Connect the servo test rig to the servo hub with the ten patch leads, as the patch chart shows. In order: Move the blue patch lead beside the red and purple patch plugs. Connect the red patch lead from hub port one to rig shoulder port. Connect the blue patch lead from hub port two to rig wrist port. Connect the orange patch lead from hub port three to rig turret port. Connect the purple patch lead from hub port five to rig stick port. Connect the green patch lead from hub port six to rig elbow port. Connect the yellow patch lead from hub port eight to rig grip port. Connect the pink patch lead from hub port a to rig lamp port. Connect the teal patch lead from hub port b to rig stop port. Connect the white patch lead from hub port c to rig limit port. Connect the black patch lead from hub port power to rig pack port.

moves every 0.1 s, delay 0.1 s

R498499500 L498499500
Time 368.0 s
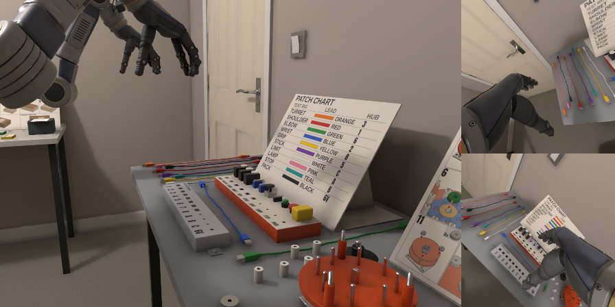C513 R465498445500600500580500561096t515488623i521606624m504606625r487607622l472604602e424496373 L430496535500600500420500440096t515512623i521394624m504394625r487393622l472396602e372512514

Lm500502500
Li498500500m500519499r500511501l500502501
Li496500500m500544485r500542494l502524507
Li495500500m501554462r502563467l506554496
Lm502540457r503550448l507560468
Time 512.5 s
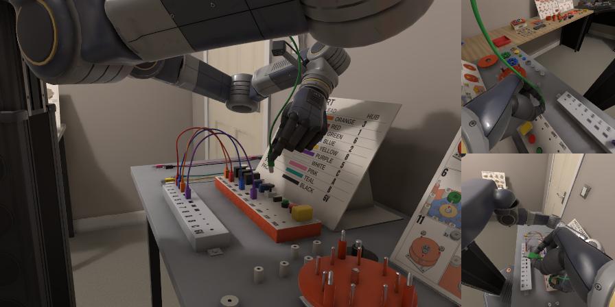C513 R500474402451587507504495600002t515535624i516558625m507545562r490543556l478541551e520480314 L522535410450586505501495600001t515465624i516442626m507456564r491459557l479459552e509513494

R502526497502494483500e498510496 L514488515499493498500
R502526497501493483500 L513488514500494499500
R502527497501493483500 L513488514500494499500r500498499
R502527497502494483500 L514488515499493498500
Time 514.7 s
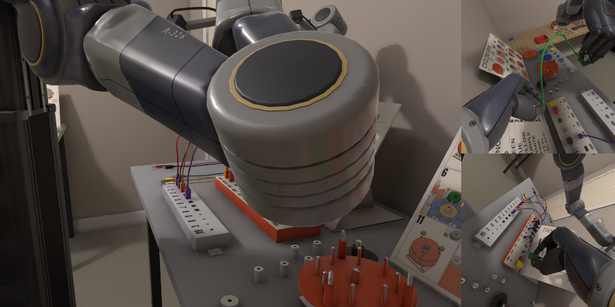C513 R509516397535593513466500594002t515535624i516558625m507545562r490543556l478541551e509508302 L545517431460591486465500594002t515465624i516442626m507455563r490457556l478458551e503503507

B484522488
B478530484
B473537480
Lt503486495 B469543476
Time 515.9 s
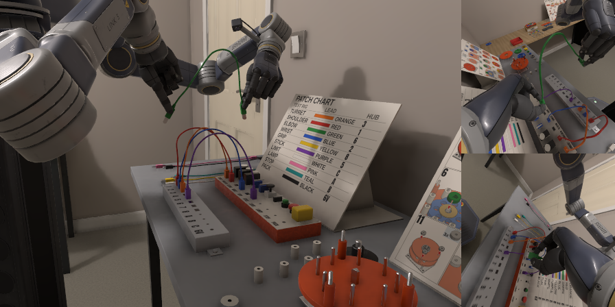C513 R466516436537593505486500599002t515535624i516558625m507545562r490543556l478541551e450508341 L508517462458591494486500599002t516466624i516442626m507455563r490457556l478458551e484503542

B478531483
B483523488
B489514492
hold
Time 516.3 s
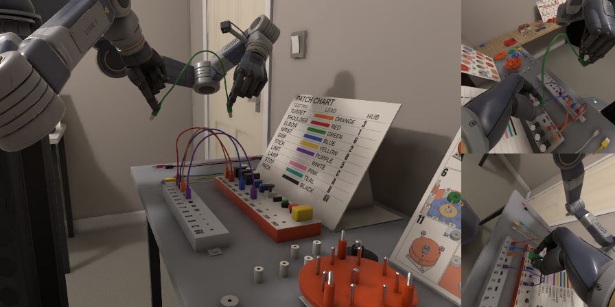C513 R458516447537593503491500600002t515535624i516558625m507545562r490543556l478541551e435508354 L501517471458591496491500600002t516466624i517442625m507455563r490457556l478458551e480503553

hold
hold
hold
hold
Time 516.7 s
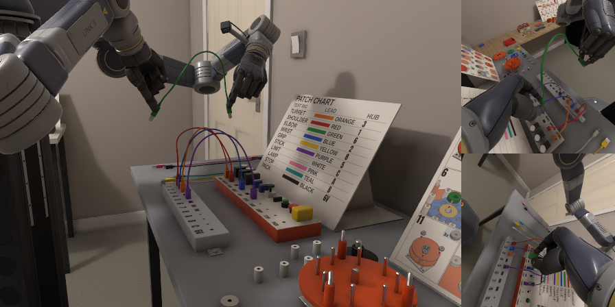C513 R458517446537593503491500600002t515535624i516558625m507545562r490543556l478541551e433508355 L501517469458591497491499600002t516466624i517442625m507455563r490457556l478458551e480503553

hold
hold
hold
hold
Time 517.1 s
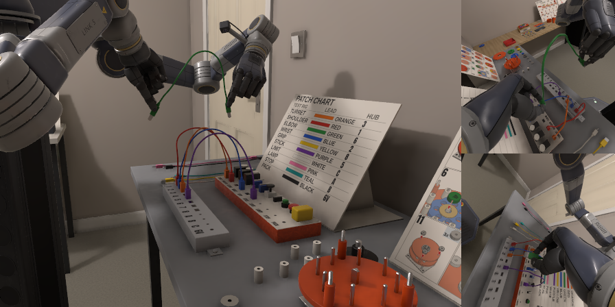C513 R457516447537593503491500600002t515535624i516558625m507545562r490543556l478541551e433508355 L501517470458591496491500600002t516466624i517442625m507455563r490457556l478458551e480503554

R502503497500498499500 L502503501500498500500
R505507492501496497500 L505507503500496499500
R511514484501493495500 L510513504500493498500
R517521478501490493500 L515520504500490498500
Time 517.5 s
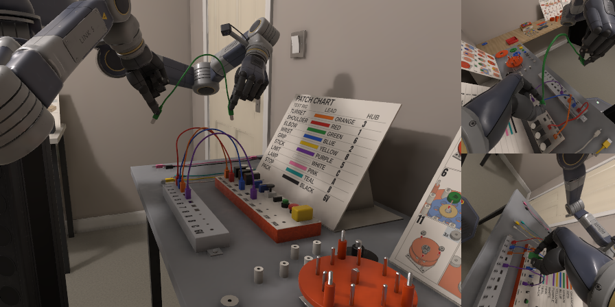C513 R460519444540591506487500599002t515535624i516558625m507545562r490543556l478541551e431511354 L503519471459591495486500599002t516466624i517442625m507455563r490457556l478458551e479503554

R521525474502488491500 L517526505500488498500
R523527472502488490500 L517530505500488499500e492514507
R519526477502490490500 L511534503499490502500e492516505
R515523483502492490500 L503536500498493505500
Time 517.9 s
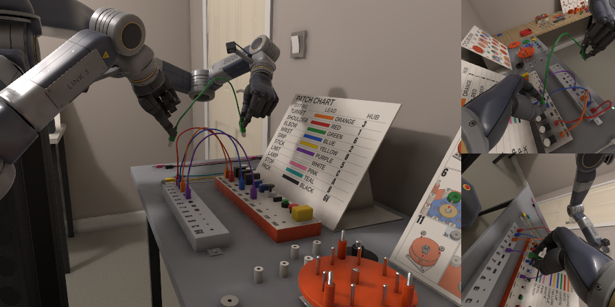C513 R470530433550585516470499595002t515535624i516558625m507545562r490543556l478541551e415529356 L511531472461591488470500595002t516466624i517442625m507455563r490457556l478458551e476509558

R511519489502496490500 L496538498497496508500
R508517494503499491500e478520513 L491539497497498510500
R506517497503500491500e478519515 L490537497497499508500
R506516497502500491500 L492533497497500506500
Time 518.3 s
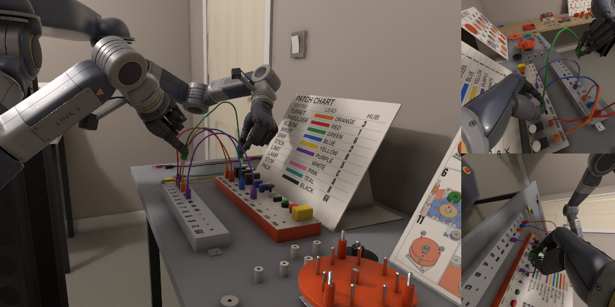C513 R475539429560576523465499594002t515535624i516558625m507545562r490543556l478541551e404540362 L508548471450585482465500594002t516466624i517442625m507455563r490457556l478458551e472520557

R505514497502500492500 L495526498
R504513497502500494500 L497519499500500502500
R503509498502500496500 L498512500500500501500
R502505499501500497500 L498507500
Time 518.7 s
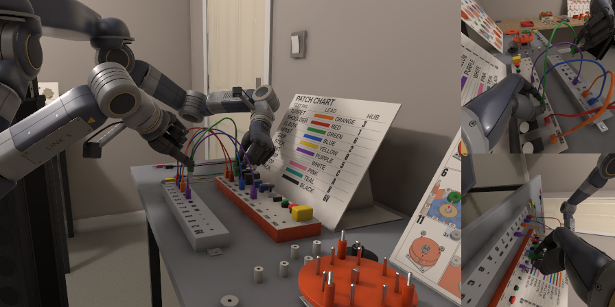C513 R478545427568568526465500594002t515535624i516558625m507545562r490543556l478541551e395548370 L506559470446582480465499594002t516466624i517442625m507455563r490457556l478458551e469527555

hold
R499500500
hold
hold
Re499493492
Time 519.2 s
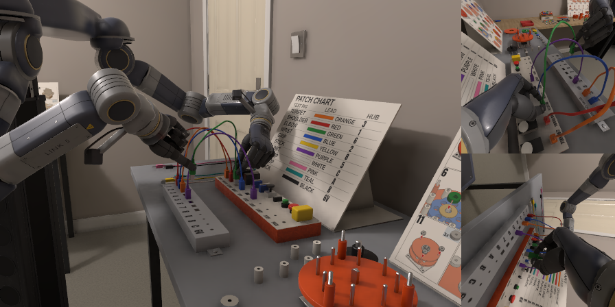C513 R479545427570567526465500594002t515535624i516558625m507545562r490543556l478541551e394549372 L506560470446582480465500594002t516466624i517442625m507455563r490457556l478458551e468528555

Re496483480
Re495475472 L499500500
Re496471471
Re497468473
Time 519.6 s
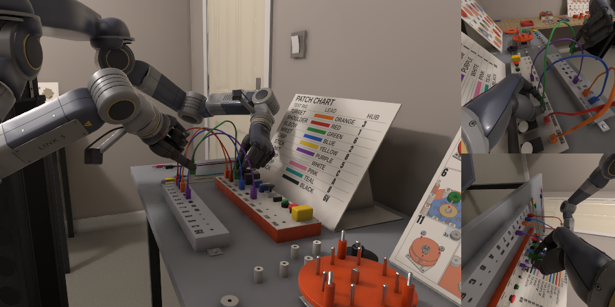C513 R479545427570567526465500594002t515535624i516558625m507545562r490543556l478541551e392543364 L506560470446582480465500594002t516466624i517442625m507455563r490457556l478458551e468528555

Re498466475
Re500466477
Re501465479
Re503464481
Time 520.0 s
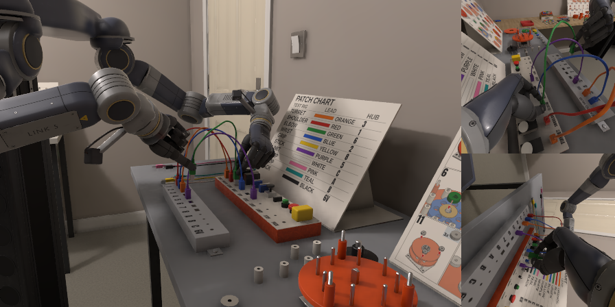C513 R479546427569567526465500594002t515535624i516558625m507545562r490543556l478541551e391528353 L506560470446582480465500594002t516466624i517442625m507455563r490457556l478458551e468528555

Re504464484 Le501497501
Re505465487 Lt502484495i501513495
Re504476492
hold
